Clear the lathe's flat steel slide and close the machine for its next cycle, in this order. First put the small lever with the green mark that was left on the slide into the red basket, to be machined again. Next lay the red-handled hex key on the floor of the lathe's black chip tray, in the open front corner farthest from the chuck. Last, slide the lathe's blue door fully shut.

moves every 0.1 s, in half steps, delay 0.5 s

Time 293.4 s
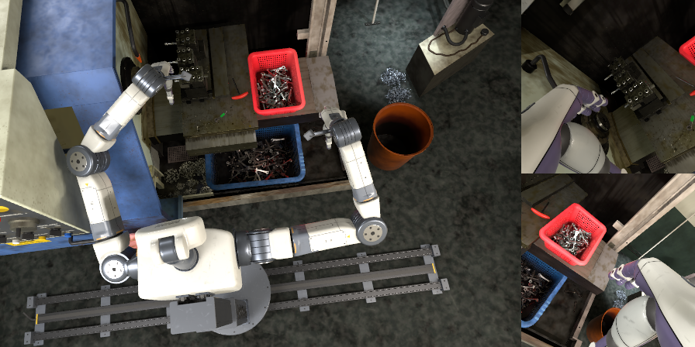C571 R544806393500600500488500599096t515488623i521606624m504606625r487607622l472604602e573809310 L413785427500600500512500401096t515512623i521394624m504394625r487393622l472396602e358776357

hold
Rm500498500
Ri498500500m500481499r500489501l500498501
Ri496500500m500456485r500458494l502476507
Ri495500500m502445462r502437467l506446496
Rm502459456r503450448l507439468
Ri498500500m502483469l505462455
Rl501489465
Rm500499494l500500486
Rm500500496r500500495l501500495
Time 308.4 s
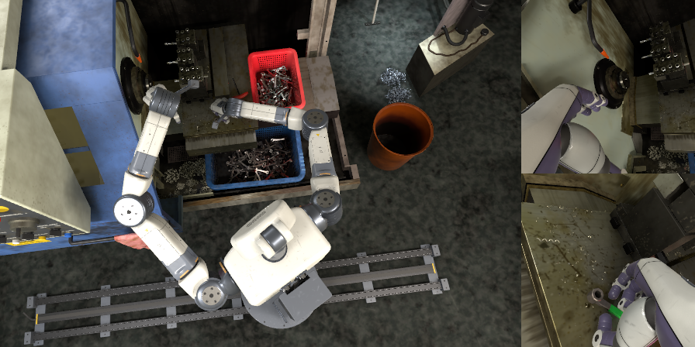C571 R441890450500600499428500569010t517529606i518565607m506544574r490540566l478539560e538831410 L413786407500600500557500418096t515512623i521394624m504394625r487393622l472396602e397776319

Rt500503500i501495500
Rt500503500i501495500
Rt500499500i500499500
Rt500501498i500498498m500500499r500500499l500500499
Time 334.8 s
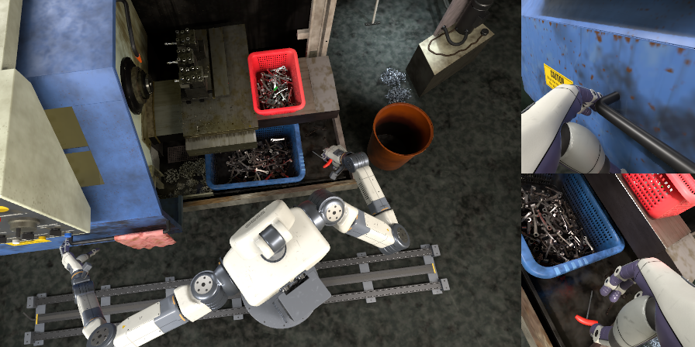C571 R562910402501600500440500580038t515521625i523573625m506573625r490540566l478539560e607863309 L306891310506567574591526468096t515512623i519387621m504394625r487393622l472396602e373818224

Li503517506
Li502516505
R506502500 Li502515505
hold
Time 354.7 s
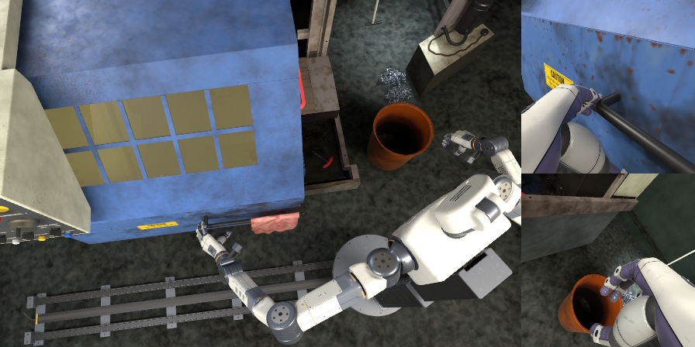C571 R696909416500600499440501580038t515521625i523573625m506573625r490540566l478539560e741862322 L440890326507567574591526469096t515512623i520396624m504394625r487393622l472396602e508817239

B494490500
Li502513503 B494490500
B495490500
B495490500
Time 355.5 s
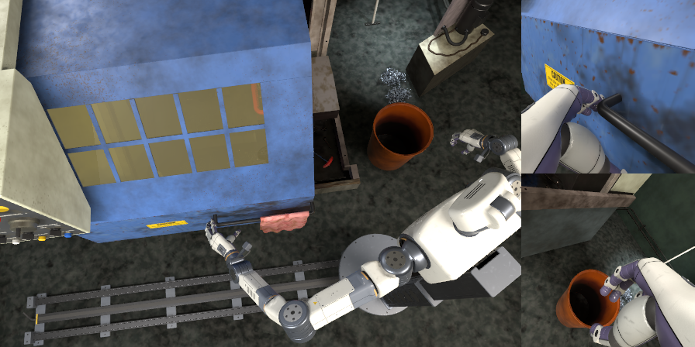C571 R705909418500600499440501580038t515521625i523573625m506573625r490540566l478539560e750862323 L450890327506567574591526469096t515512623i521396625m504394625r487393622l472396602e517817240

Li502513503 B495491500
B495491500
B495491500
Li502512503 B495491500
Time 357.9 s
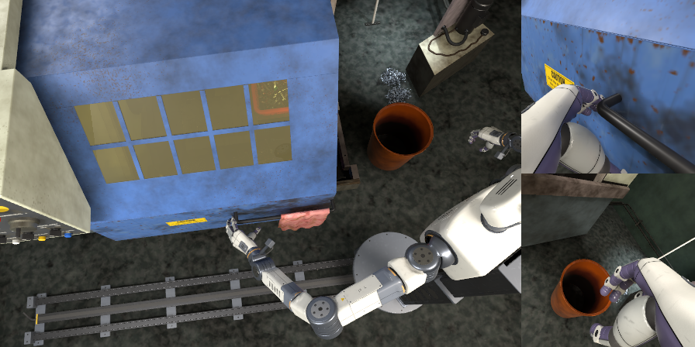C571 R725909420500600499440501580038t515521625i523573625m506573625r490540566l478539560e770862326 L470890330506567574591526469096t515512623i521398625m504394625r487393622l472396602e536817242

L563496508501508501500i502513503
L579496511i503515504
L591494512502510504500i504517505
L600494514502510504500
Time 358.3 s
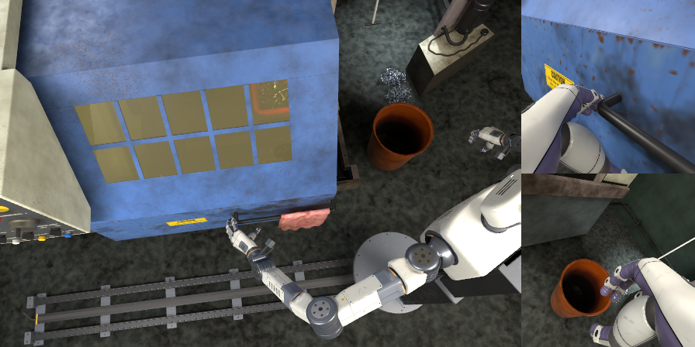C571 R725909420500600499440501580038t515521625i523573625m506573625r490540566l478539560e770862326 L470890330506567574591526469096t515512623i521398625m504394625r487393622l472396602e537817242

L598496513502510504500i505518505
L594496511502510504500
L591498512502510504500i505515504
L589498512502508504500
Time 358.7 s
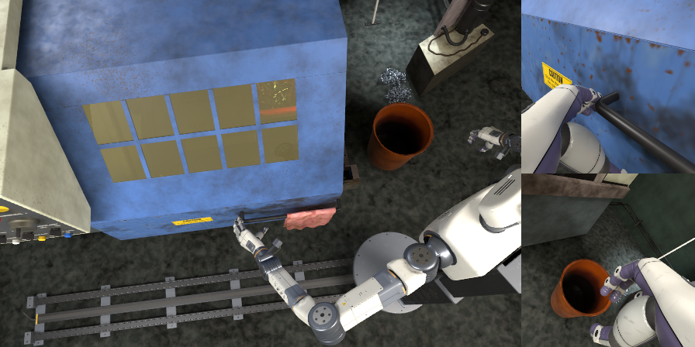C571 R725908420501600499440501580038t515521625i523573625m506573625r490540566l478539560e770862326 L479890331509566575591525467096t515512623i519391623m504394625r487393622l472396602e539816238

L583498509503508503500
L574498510503508503500i504513503
L567500509500508503500
L561498506500508503500
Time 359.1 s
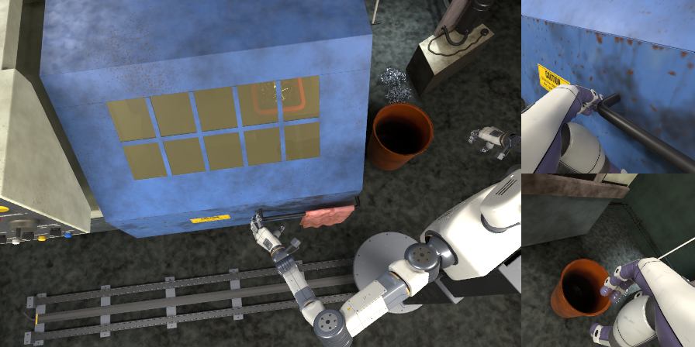C571 R725909420500600499440501580038t515521625i523573625m506573625r490540566l478539560e770862326 L496890332512565575589526463096t515512623i520397625m504394625r487393622l472396602e542813233

L554498505i503511503
L548500506501506501500
L546500506i503511503
L541500505501506501500
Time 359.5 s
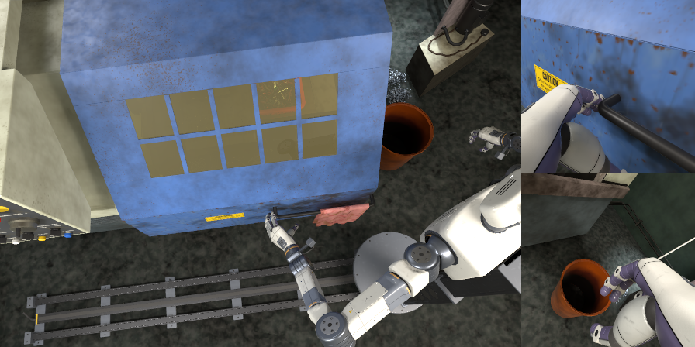C571 R725909420500600499440501580038t515521625i523573625m506573625r490540566l478539560e770862326 L510890334514564575588527461096t515512623i521398625m504394625r487393622l472396602e543812231

L539500505i502512503
L537500504
L534500504500506503500
hold
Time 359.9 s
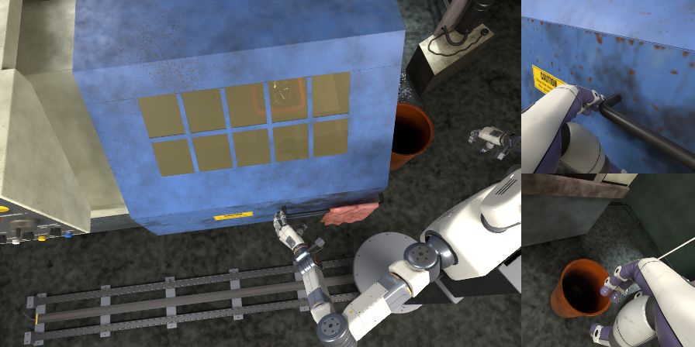C571 R725909420500600499440501580038t515521625i523573625m506573625r490540566l478539560e770862326 L518890334516564575587527459096t515512623i522397625m504394625r487393622l472396602e544811230

hold
hold
L523498504
Li505520506
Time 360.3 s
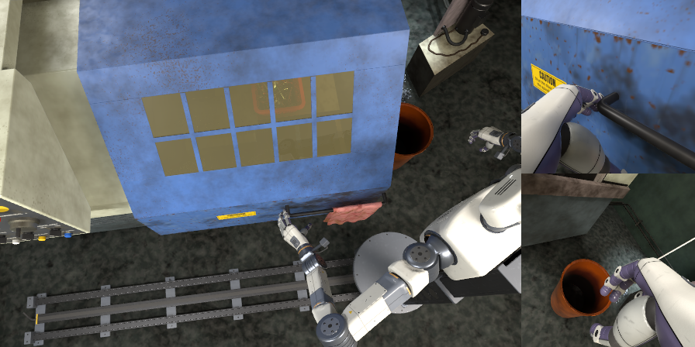C571 R725909420501600499440501580038t515521625i523573625m506573625r490540566l478539560e770862326 L522890335516563576587527459096t515512623i520391623m504394625r487393622l472396602e544811230

L508496500
L485494492
L470488476
L467482452e524486470
L473476425i502505501e540474452
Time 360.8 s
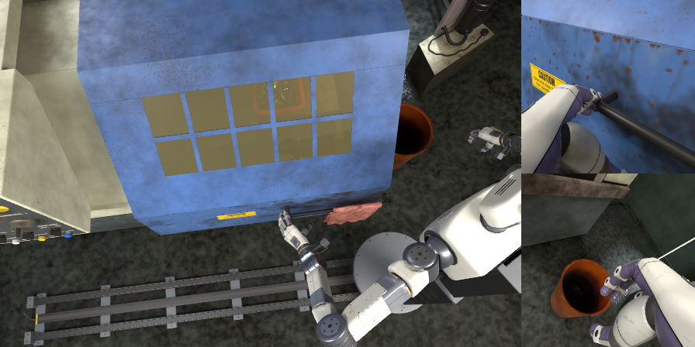C571 R725909420501600499440501580038t515521625i523573625m506573625r490540566l478539560e770862326 L523890335517563576587527458096t515512623i520389622m504394625r487393622l472396602e544811230

L486472404i499495499
L498472409i497488497
L503480430i496488497
L502484462i497492498
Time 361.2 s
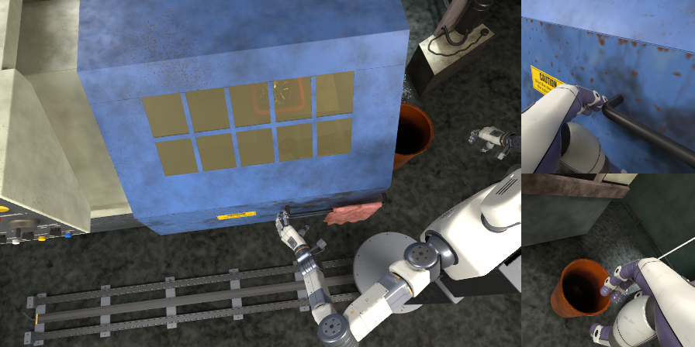C571 R726909420500600499440501580038t515521625i523573625m506573625r490540566l478539560e770862326 L519889333518564575586527457096t515512623i524403627m504394625r487393622l472396602e545810229

Li499496499
L499500499
hold
hold
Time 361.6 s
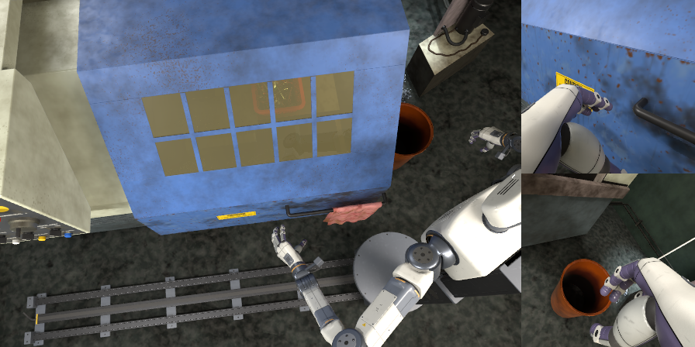C571 R726909420500600499440501580038t515521625i523573625m506573625r490540566l478539560e770861326 L516884315517564575586528457096t515512623i524403627m504394625r487393622l472396602e554803219

hold
hold
L503500500
hold
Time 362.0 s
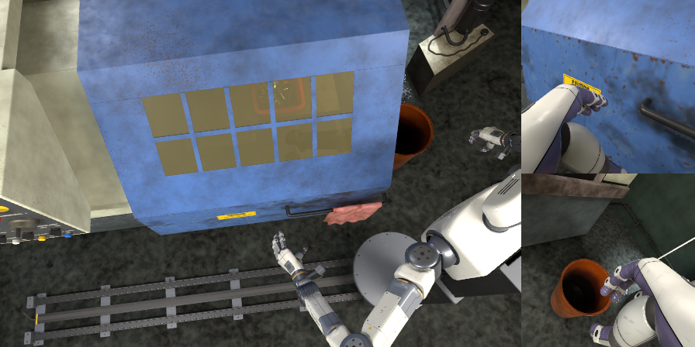C571 R726909420500600499440501580038t515521625i523573625m506573625r490540566l478539560e770861326 L516882311518564575585528456096t515512623i521395624m504394625r487393622l472396602e557800217

hold
hold
hold
hold
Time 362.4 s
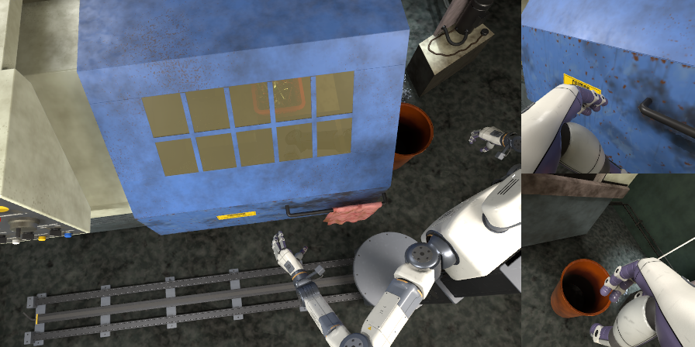C571 R726909420500600499440501580038t515521625i523573625m506573625r490540566l478539560e770861326 L516882310518564575585528456096t515512623i521394624m504394625r487393622l472396602e557800217

hold
hold
hold
hold
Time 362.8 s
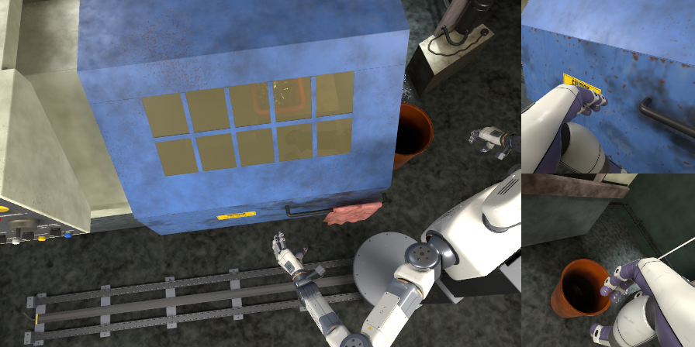C571 R726909420500600499440501580038t515521625i523573625m506573625r490540566l478539560e770861326 L516882310518564575586528456096t515512623i521394624m504394625r487393622l472396602e557800217

hold
hold
hold
hold
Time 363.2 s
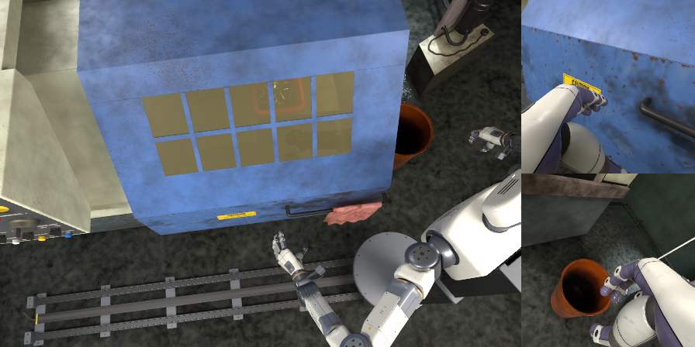C571 R726909420500600499440501580038t515521625i523573625m506573625r490540566l478539560e770861326 L516882310518564575585528456096t515512623i521394624m504394625r487393622l472396602e557800217

done
